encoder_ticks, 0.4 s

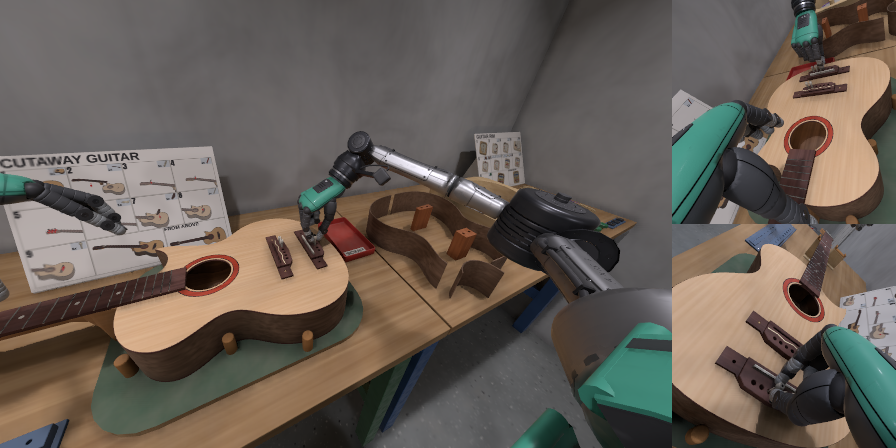R joints 95 52 -79 78 123 -81 -66, 540 -209 996, -1 6 -100, -2 100 6, 0, tips 15 39 124, 16 57 125, 7 45 63, -10 43 56, -22 41 51. L joints 66 51 -28 105 100 -83 -9, 483 154 1102, -6 -27 -96, -53 82 -20, 96, tips 15 12 123, 21 -106 124, 4 -106 125, -13 -107 122, -28 -104 102. Torso joints 232. Base. Camera 145 -42 1304, 74 -41 -54, -45 -89 6
3124,2643,1149,2931,3453,1122,1292,0,15,39,124,16,57,125,7,45,63,-10,43,56,-22,41,51,2795,2632,1728,3243,3187,1101,1942,96,15,12,123,21,-106,124,4,-106,125,-13,-107,122,-28,-104,102,232,0,0,2048

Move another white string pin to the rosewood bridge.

3121,2643,1149,2929,3452,1124,1289,0,16,47,121,17,50,122,7,45,63,-10,43,56,-21,41,51,2795,2633,1728,3243,3187,1102,1942,96,15,12,123,21,-106,124,4,-106,125,-13,-107,122,-28,-104,102,232,0,0,2048
